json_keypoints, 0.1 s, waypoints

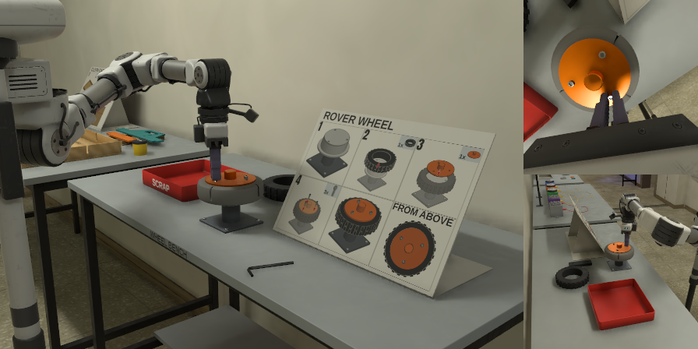R 542 -225 125, 0 -1 -100, -53 -85 0, 8. Base. Camera -200 -1178 438, 66 71 -25, 73 -68 0
{"arm": {"points": [541.1, -224.6, 244.9, 549.0, -213.4, 124.8, 534.1, -237.4, 124.9]}, "base": [0.0, 0.0, 0.000]}

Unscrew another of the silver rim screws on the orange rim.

{"arm": {"points": [539.5, -224.4, 244.2, 542.9, -215.9, 124.2, 537.7, -235.2, 124.3]}, "base": [-0.4, 0.4, 0.000]}
